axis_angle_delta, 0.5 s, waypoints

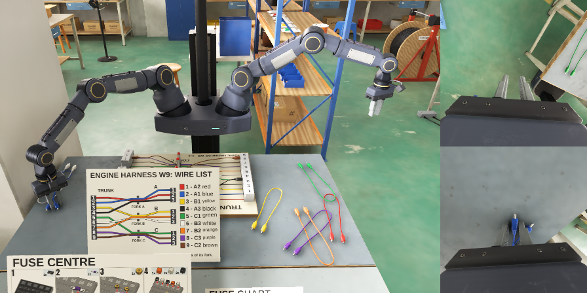R 555 -558 13, 0 0 -100, 68 -73 0, 21. L 231 758 233, 0 0 -100, 37 -93 0, 23. Base. Camera 1552 61 878, -85 1 -52, 2 100 0

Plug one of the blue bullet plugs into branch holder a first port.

right position: 0.0 0.0 -0.1; gripper: 0.3
left position: 0.0 0.0 0.0
base: 0.0 0.0 0.0
